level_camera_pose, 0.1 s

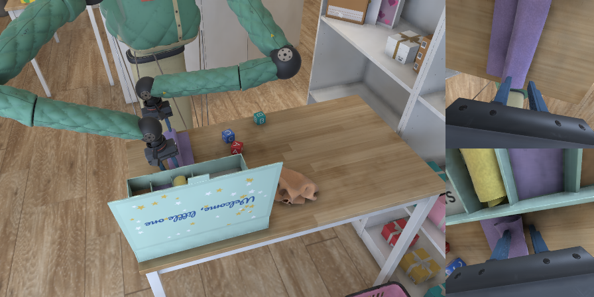R -235 943 905, 20 98 6, -94 21 -26, 38. L -277 908 1086, 13 99 4, -95 14 -26, 34. Base. Camera 962, -3 68 73, 100 4 0
R441736476520598506406521474038 L431727522513599504405514474034 B500500500

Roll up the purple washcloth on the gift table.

R441737476520598506406521474038 L431727521513599504405514473039
